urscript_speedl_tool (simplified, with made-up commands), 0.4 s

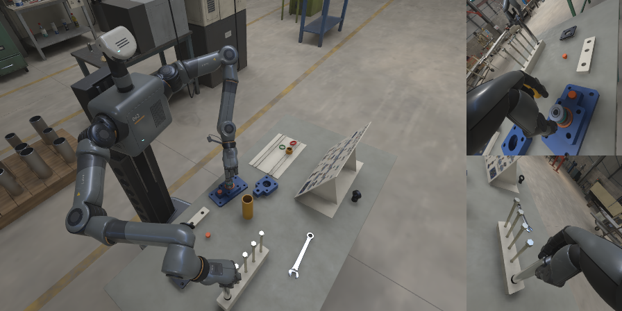R -76 845 307, 0 100 0, 99 0 11, 16, tips 17 31 123, 25 63 124, 6 64 124, -13 41 61. L -72 941 820, 1 100 -4, -13 4 99, 32, tips 17 -13 124, 26 -79 125, 6 -44 75, -13 -40 66. Base. Camera 1839, -4 70 71, 100 6 0

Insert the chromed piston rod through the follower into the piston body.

right: speedl(in_tool([-0.001, 0.000, -0.047, 0.00, 0.00, 0.00]), a=5)
right: rq_move(254)
right: set_thumb([0.001, 0.008, -0.005])
right: set_index([0.000, -0.003, -0.002])
right: set_middle([0.000, -0.003, -0.001])
right: set_ring([0.000, 0.001, -0.004])
left: speedl(in_tool([0.000, 0.000, 0.000, 0.00, 0.00, 0.00]), a=5)
left: rq_move(170)
left: set_thumb([0.000, 0.000, 0.000])
left: set_index([0.000, 0.000, 0.000])
left: set_middle([0.000, 0.000, 0.000])
left: set_ring([0.000, 0.000, 0.000])
set_base([0.000, 0.000, 0.000])
